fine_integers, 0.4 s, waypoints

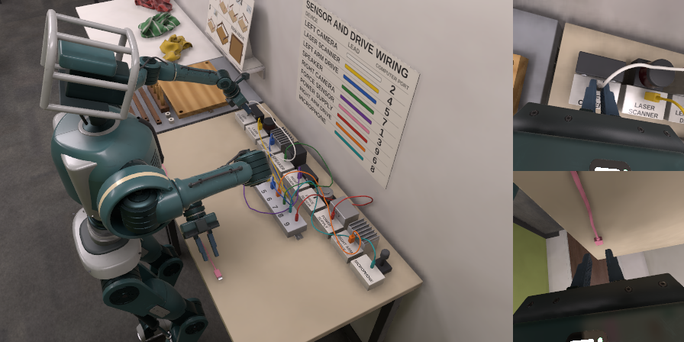R 213 -177 52, 0 -77 -63, 100 1 -1, 25. L 643 430 67, 50 0 -87, -1 -100 0, 9. Base. Camera -13 -936 1167, 33 64 -70, 89 -46 0
21301,-17710,5178,16877,17030,-8068,2511,64252,43004,6665,-30314,161,-8154,899,0,0,0

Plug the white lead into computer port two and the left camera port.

21417,-17690,5160,16869,17043,-8101,2511,63877,42967,4707,-30331,168,-8143,0,7,-3,-3
